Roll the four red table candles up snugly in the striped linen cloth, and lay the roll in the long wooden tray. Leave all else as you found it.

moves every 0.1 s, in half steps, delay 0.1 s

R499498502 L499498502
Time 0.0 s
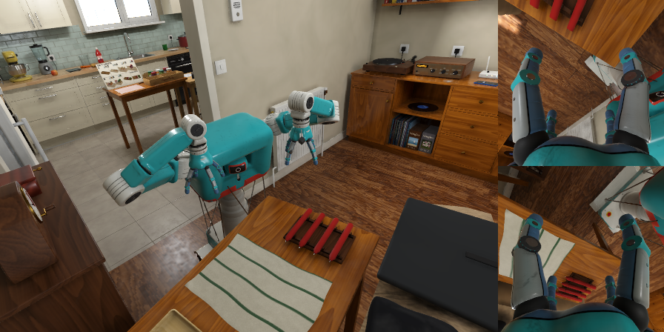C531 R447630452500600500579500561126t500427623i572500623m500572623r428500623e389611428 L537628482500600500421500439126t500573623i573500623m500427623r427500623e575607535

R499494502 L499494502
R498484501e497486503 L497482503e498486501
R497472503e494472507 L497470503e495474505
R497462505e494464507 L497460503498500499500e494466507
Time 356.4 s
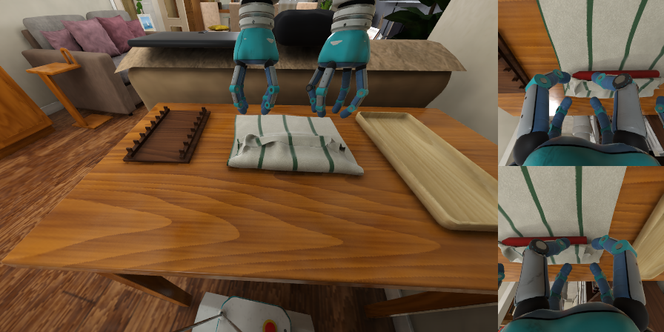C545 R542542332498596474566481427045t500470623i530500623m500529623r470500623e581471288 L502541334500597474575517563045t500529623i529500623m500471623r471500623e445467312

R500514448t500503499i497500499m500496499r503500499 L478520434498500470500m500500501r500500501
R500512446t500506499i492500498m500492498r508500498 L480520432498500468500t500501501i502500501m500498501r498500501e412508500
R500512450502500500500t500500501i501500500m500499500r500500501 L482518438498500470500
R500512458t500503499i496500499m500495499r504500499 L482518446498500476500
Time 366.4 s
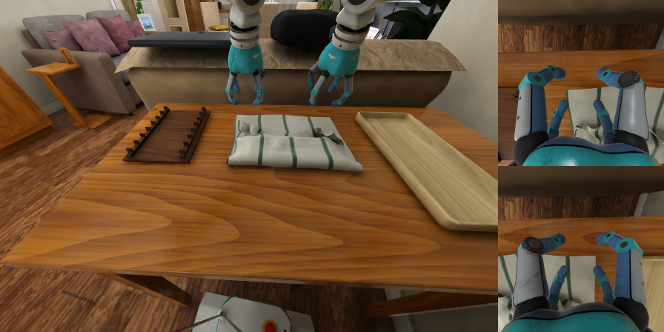C545 R550547364502596529566520428063t500462623i538500624m500538623r462500623e581473287 L498548367502597524575483564064t500538623i538500623m500462623r462500623e445468312

R498502498 L500500496
R496526498 L502520494
R494548496 L502542492502500500500
R494548496 L502544494
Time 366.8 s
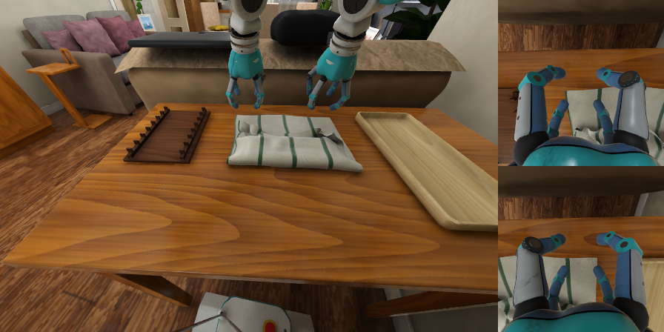C545 R550551364502596529566520428063t500462623i539500624m500538623r462500623e580475288 L498551367502597524575483564064t500539623i539500623m500461623r462500623e445469312

R496532498 L500530496
R494516492 L504514492
R492510488t500504500i495500499m500496500r504500500 L508506488t500496500i496500500m500504500r504500500
R490510488t500505500i494500499m500496500r504500500 L510508488t500495500i495500500m500505500r505500500
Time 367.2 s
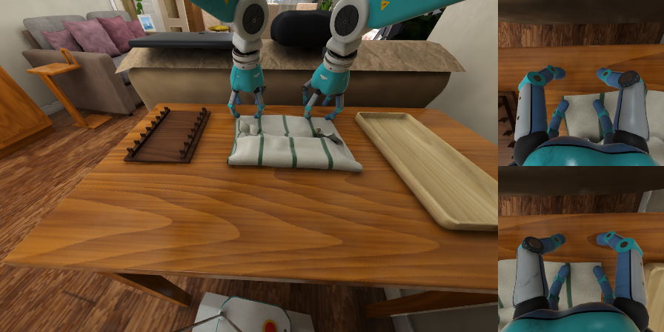C545 R549556364502596529566521428062t500462623i539500624m500538623r464500623e577480287 L499557366502597525575482563063t500539623i539500623m500462623r463500623e447474312

R488510488t500508500i491500500m500493501r507500501 L510508486t500491500i491500500m500508500r508500500e510500500
R488510488t500512500i488500500m500490501r509500501 L512508486t500488500i488500500m500511501r511500501e510498498
R488510488t500512500i488500500m500491501r510500501 L512506486t500488500i488500500m500510501r510500501
R490508490t500512500i488500500m500491501r509500501 L510506488t500488500i487500500m500510501r510500501
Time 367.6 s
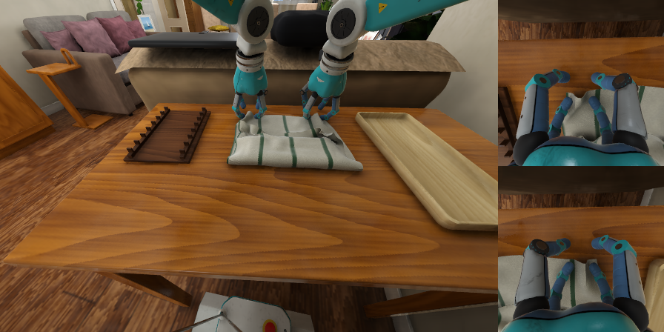C545 R546557362503596529566520428039t500473623i528500623m500526622r476500622e578479287 L501557364502597525575482563040t500527623i528500623m500474622r476500622e449473311

R492508490t500505500i495500500m500498502r502500501 L510506490t500495500i494500500m500503501r504500501
R492508490t500505500i495500500m500499502r502500501 L510506488t500495500i494500500m500503501r503500501
R490508490t500505500i494500500m500499502r502500502 L508506488t500495500i494500500m500502501r503500501
Rt500505500m500499502r501500502 Lt500495500i494500500m500502502r503500501
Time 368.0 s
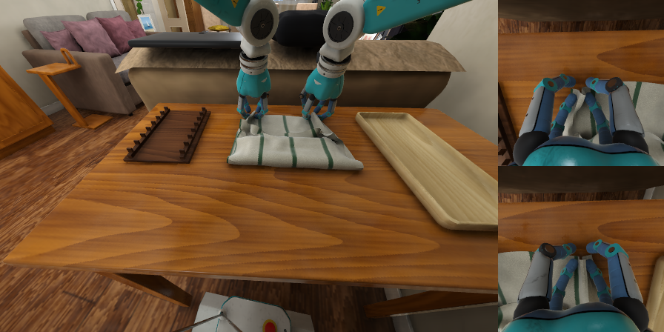C545 R545558360503596529566521428022t500481623i520500623m500517621r485500621e578479287 L503558362502597525575482563023t500519623i520500624m500482622r484500622e450473311

Rt500505500i494500500m500500502r501500502 Lt500495500i494500500m500501502r502500502
Rt500505500i494500500m500500502r501500502 Lt500495500i494500500m500501502r502500502
Rt500505500i494500500m500499502r501500502 Lt500495500i494500499m500502501r503500501
Rt500505500i494500500r502500502 Lt500494500i493500499m500502501r503500501
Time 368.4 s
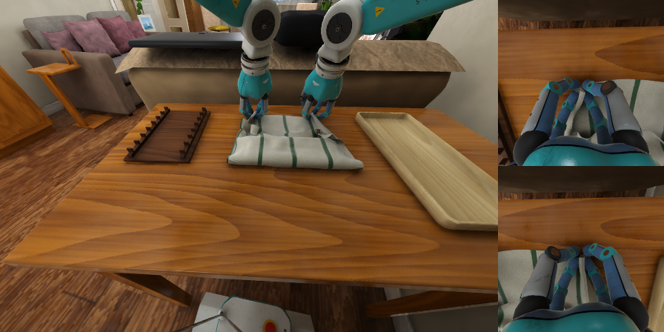C545 R544558360502596529566521428010t500488623i513500624m500512621r491500622e578479288 L504558361502597525575482563010t500511623i512500624m500488622r491500623e450473311

Rt500505500i494500499m500499502r502500501 L500504500t500494499i494500499m500503501r504500500
Rt500505500i493500499m500498501r503500501 Lt500494500i495500500m500503501r504500501
Rt500506499i493500500m500497501r499500500 Lt500494499i493500500m500504500r500500501
Rt500506499i492500501m500502500r499500500 Lt500493499i491500501m500499500r500500499
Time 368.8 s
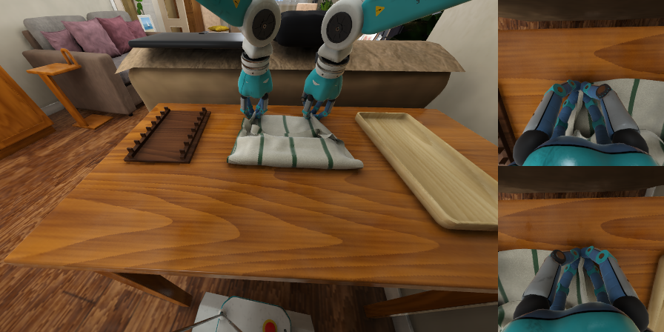C545 R544558360502595530566521428004t500493624i508500625m500511623r492500623e578479288 L504558361502597525575482563005t500507625i509500625m500489623r492500624e450473311

Rt500507499i490500500 Lt500495498i489500499
Rm500500501 Lt500490495i484500491m500511495r512500494
R500502496t500512492i479500488m500485493r515500492 L498500496t500482488i473500477m500524485r526500484
R500488490t500520485i467500478m500474484r525500483 L500488488t500479485i469500472m500528481r530500479
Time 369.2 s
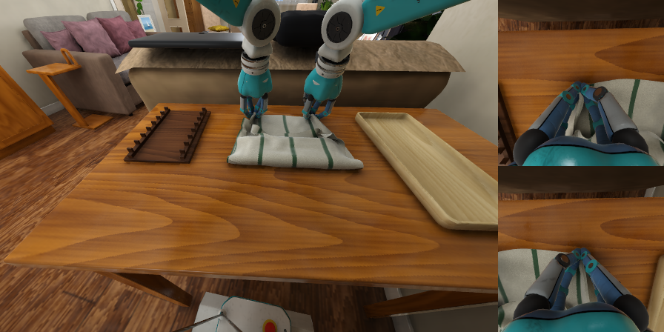C545 R544558360503595530566521428003t500495626i505500627m500511623r491500623e578479288 L504558361502597526575482563001t500504624i505500627m500489623r492500623e450473311

R500472486t500520486m500476485r524500484 L498472486t500483488i473500478m500525484r525500483
R500462482t500517490i472500484m500480489r520500488 L498462484t500486491i477500484m500521488r521500487
R500468484t500511494i482500491m500488495r512500494 L498468486t500492495i485500490m500513494r513500493
Rt500509495i485500493m500491496r509500496 L500484492t500494497i488500493m500510496r511500495
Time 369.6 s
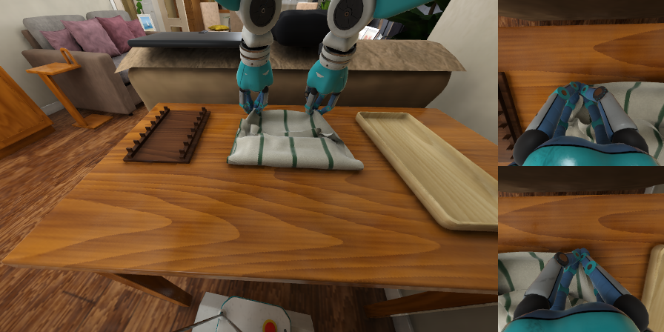C545 R544553356502596529566521428001t500495625i504500627m500510623r492500623e582474287 L503553358502597525575482563001t500503624i506500626m500489623r493500624e447468312

Rt500509495i486500493m500492496r508500496 Lm500509496r510500495
Ri486500494 Li488500493
Rt500509495m500492496
R500496498m500491496 Li488500494
Rt500510495i484500493m500490496r510500495
R500492498t500511494i482500491m500488494r512500494 L500492498502500500500m500508496r510500495
R498482494504500500500t500512493i480500490m500487493r513500493 L500480494506500500500
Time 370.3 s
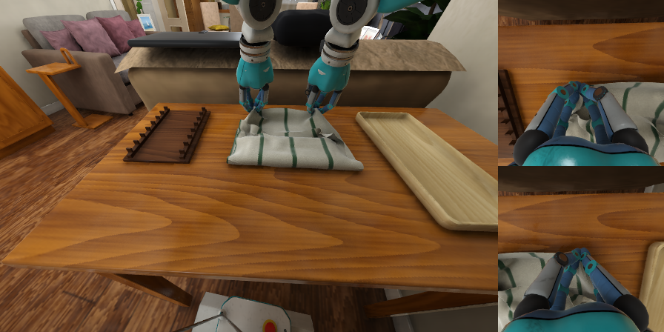C545 R544552356502596529566520428003t500494625i505500627m500511623r492500623e583473287 L503552357502597525575482564001t500504624i507500626m500489624r492500624e447466312

R498474490t500511494i482500491m500488494r512500494 L500472490510500500500
R500472488504500500500t500508496i487500494m500493496r507500496 L500472488512500498500
R500474486504500500500 L498474488510500498500i488500494
R500476488506500500500e512472498 L498474488506500500500
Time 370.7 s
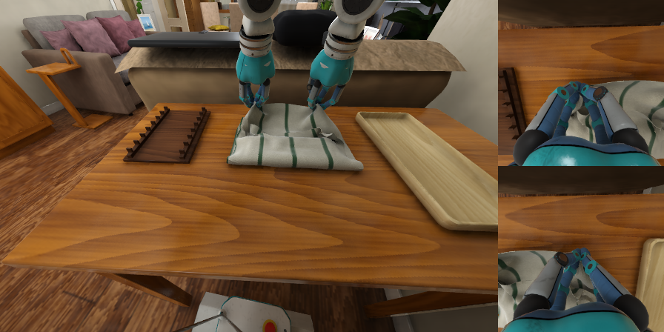C545 R544548355502595531566522428002t500495625i505500627m500510623r492500624e586469287 L504548356502595530575479562001t500504624i507500626m500489624r492500625e445461312

R498476488506500500500i486500494m500492496r508500496e510474498 L498478488504500500500t500494497
R498478488504500500500t500510495i484500493m500490496r510500495 L498478490506500500500
R498480488504500500500t500511494i483500492m500489495r511500494 L498480488506500500500
R500478488504500500500t500512494i481500491m500488494r512500494 L500478486504500500500
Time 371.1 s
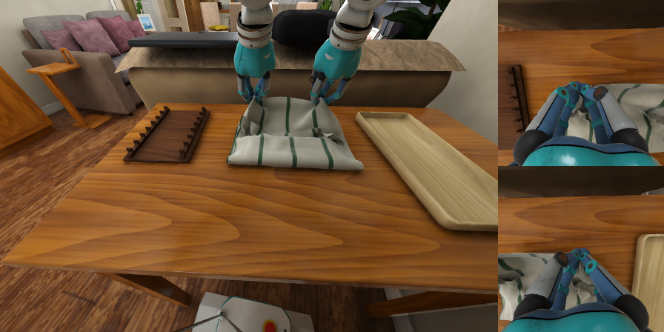C545 R543543352502594535566525429003t500494625i505500627m500511623r491500623e589464286 L503542354503593536575475561001t500504624i507500626m500489624r492500625e444455312

R500482488504500500500t500512493i480500490m500487493r514500493 L500482488
R500490494i481500491m500488494r512500494 L498490494502500500500
Rt500508496i486500494m500492496r508500496
Ri487500494m500493496r507500496 L500498500
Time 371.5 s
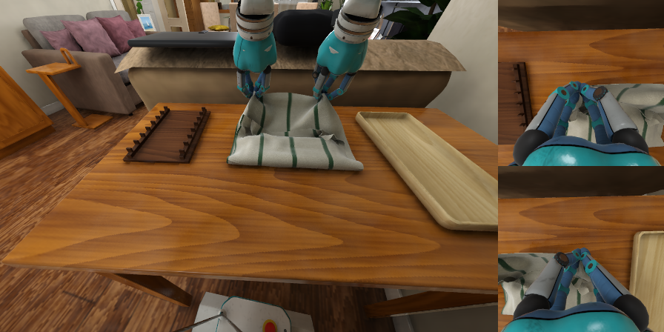C545 R543540351502593538566527430002t500495625i505500627m500510623r492500624e591461285 L503539352503593537575473560002t500504624i507500626m500489624r492500625e443452312

hold
hold
Rt500509495i485500493m500491496r509500495
Rt500510495i484500493r510500495
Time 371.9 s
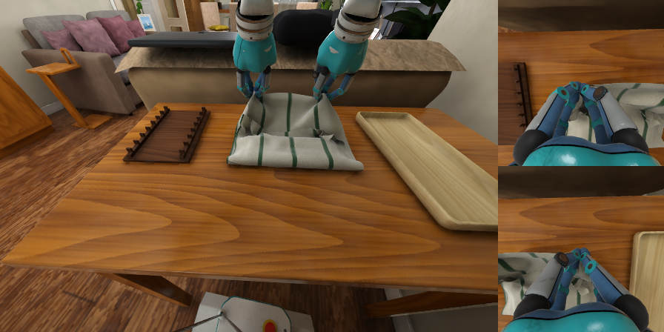C545 R543540351502593538566527430003t500494625i505500627m500511623r491500623e591461285 L503539352503593538575473560002t500504624i507500626m500489624r492500625e443452312

Rt500511494i483500492m500489495r511500494
Ri481500491m500488494r512500494
Rt500512493i480500490m500487493r514500493
R500494496t500510495i484500492m500490495r510500495 L500494498
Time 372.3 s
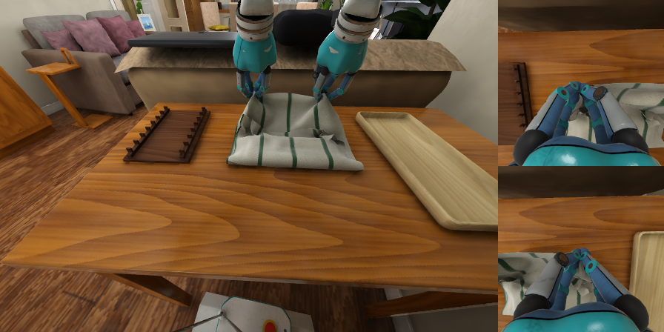C545 R543540351502593538566527430002t500495625i505500627m500510623r492500623e591461285 L503540352503593538575473560002t500504624i507500626m500489624r492500625e443452312

R498488494502500500500t500508496i487500494m500493497r507500496 L500486494504500500500
R498482492506500500500 L500480490506500500500
R500480490506500500500 L498480490506500500500
R500480492506500498500t500509495i485500493m500491495r509500495 L498480490506500498500e500478496
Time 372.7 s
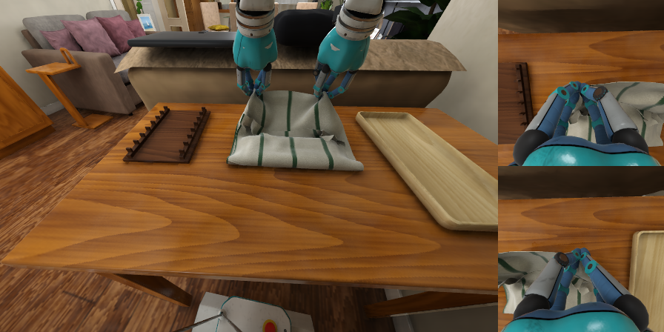C545 R543539350502592539566528430002t500494625i505500627m500511624r491500624e592460285 L503538352503592539575472560002t500504624i507500626m500489624r492500625e443450311

R498478490506500498500t500510494i484500492m500490494r511500494 L498480488
R498478488506500500500t500511494i482500491m500488494r512500494 L498480486504500500500
R498478486506500500500t500512493i481500490m500487493r513500493 L500478484506500500500
R498478484506500500500t500513493i479500489m500486493r514500492 L500478482506500500500
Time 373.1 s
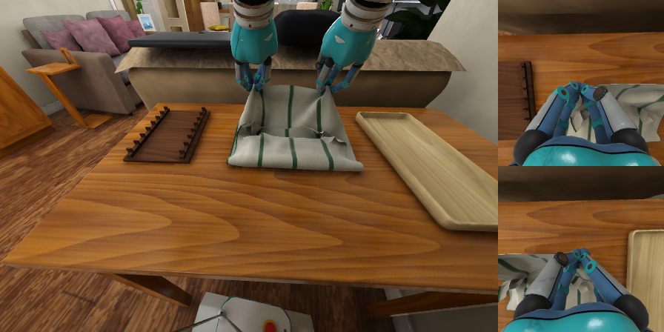C545 R543534348503590543566531432002t500494625i505500627m500510623r492500623e594456284 L503534349503590543575469559001t500504624i507500626m500489624r492500625e442446310

R498478482504500500500i478500489m500485492r515500492 L500476484506500500500
R498480484504500500500t500512493i481500490m500487493r513500493 L500480486
R500486490t500509496i486500494m500491496r509500496 L500488492502500500500
R500494496t500508496i487500494m500493496r507500496
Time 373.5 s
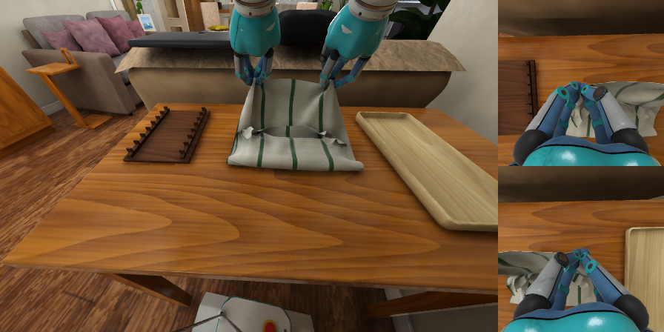C545 R543531345503589546566533433002t500495625i505500627m500510623r492500623e596453283 L503530347504588547575467557001t500504624i507500626m500489624r492500625e442442309

hold
hold
hold
R500494500 L500494500
R498490502 L500490500
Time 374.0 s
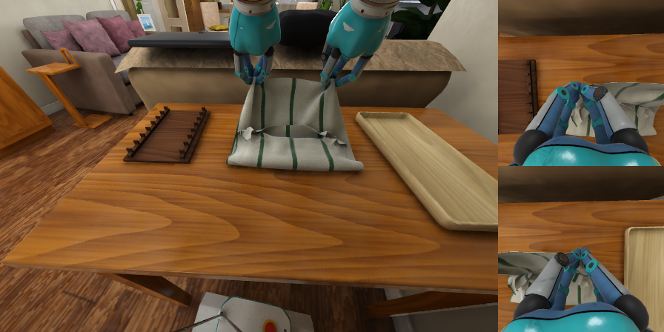C545 R543530344503588547566534433002t500495625i506500628m500511623r491500623e596453282 L503529346503588547575467557001t500504624i507500626m500489624r492500625e442442309

R500488504 L500488502
R500488504 L500490504
R500490502 L500490504
R500490502 L500488504
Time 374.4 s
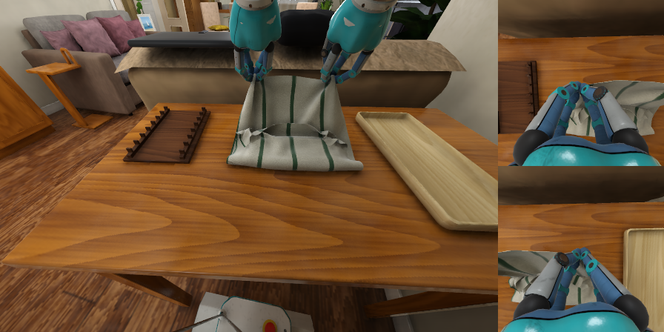C545 R543528346503588547566534433002t500495625i506500628m500511623r491500623e596452282 L503528347503588547575467557002t500504624i507500626m500489624r492500625e441441309

R500490502 L498488504
R500490502 L498488502
L500492500
hold
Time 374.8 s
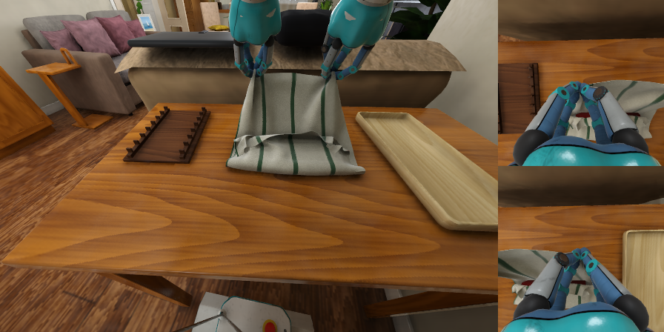C545 R543527346503588547566534433002t500495625i506500628m500511623r491500623e596452282 L503526348504588547575467557001t500504624i507500626m500489624r492500625e441440309

hold
R500496498
hold
hold
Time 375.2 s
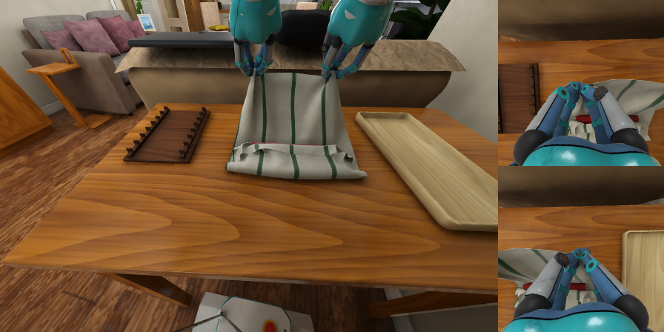C545 R543527346503588547566533433002t500495625i506500628m500511623r491500623e596452282 L503526348503588547575467557001t500504624i507500626m500489624r492500625e441440309

hold
hold
hold
R502522512494500500500 L500522510496500500500
